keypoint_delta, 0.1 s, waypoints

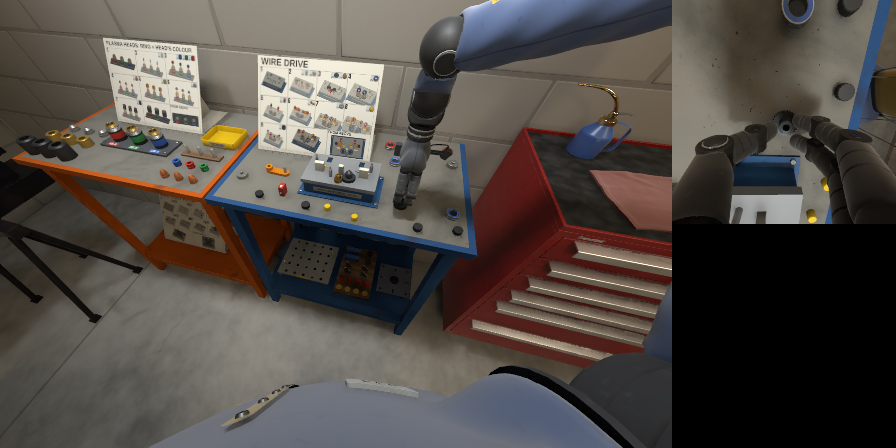R 193 490 513, -1 100 -5, -26 -5 -96, 17, tips 0 -20 177, 15 20 178, -15 19 178. Base. Camera 535, 0 77 63, 100 0 0

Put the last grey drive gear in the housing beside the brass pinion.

R500508500498500496501500504t500502500i500498500m500499500 B500500500
